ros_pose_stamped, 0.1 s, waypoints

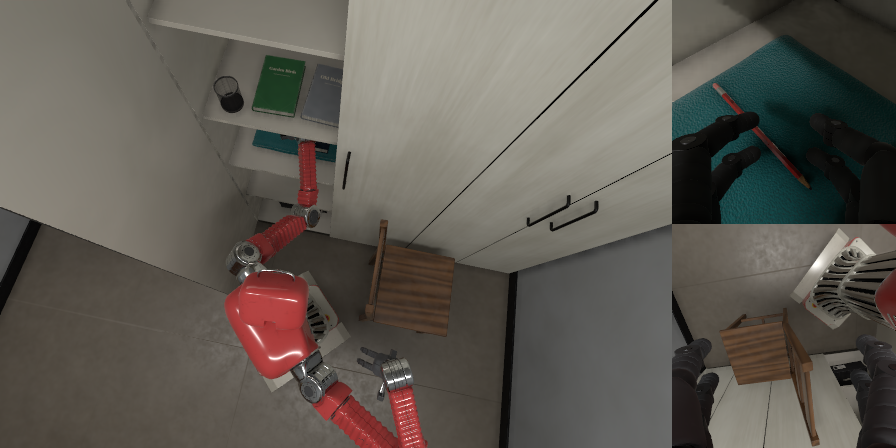R 261 -307 1126, 3 3 -100, -61 79 0, 126, tips 18 -74 147, 18 74 147, -18 74 147, -18 -74 147. L 509 720 907, 0 71 -70, 100 0 0, 45, tips 18 31 147, 18 -30 147, -18 -30 147, -18 30 147. Camera 152 -114 2365, 19 22 -96, 83 -55 4
right_pose: {position: {x: 0.2606, y: -0.3067, z: 1.1256}, orientation: {x: -0.323, y: 0.946, z: 0.007, w: 0.021}}
right_gripper: {position: 0.1261}
right_thumb: {thumb_x: 0.0184, thumb_y: -0.0738, thumb_z: 0.1467}
right_index: {index_x: 0.0184, index_y: 0.0737, index_z: 0.1467}
right_middle: {middle_x: -0.0184, middle_y: 0.0737, middle_z: 0.1467}
right_ring: {ring_x: -0.0184, ring_y: -0.0736, ring_z: 0.1467}
left_pose: {position: {x: 0.5087, y: 0.7203, z: 0.9066}, orientation: {x: -0.653, y: -0.653, z: -0.274, w: 0.270}}
left_gripper: {position: 0.0450}
left_thumb: {thumb_x: 0.0184, thumb_y: 0.0306, thumb_z: 0.1467}
left_index: {index_x: 0.0184, index_y: -0.0305, index_z: 0.1468}
left_middle: {middle_x: -0.0184, middle_y: -0.0305, middle_z: 0.1468}
left_ring: {ring_x: -0.0184, ring_y: 0.0305, ring_z: 0.1468}

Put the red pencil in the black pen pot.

right_pose: {position: {x: 0.2613, y: -0.3067, z: 1.1256}, orientation: {x: -0.319, y: 0.947, z: 0.005, w: 0.022}}
right_index: {index_x: 0.0184, index_y: 0.0736, index_z: 0.1467}
left_pose: {position: {x: 0.5088, y: 0.7203, z: 0.8966}, orientation: {x: -0.652, y: -0.649, z: -0.277, w: 0.277}}
left_gripper: {position: 0.0457}
left_thumb: {thumb_x: 0.0184, thumb_y: 0.0310, thumb_z: 0.1468}
left_index: {index_x: 0.0184, index_y: -0.0312, index_z: 0.1468}
left_middle: {middle_x: -0.0184, middle_y: -0.0312, middle_z: 0.1468}
left_ring: {ring_x: -0.0184, ring_y: 0.0312, ring_z: 0.1468}
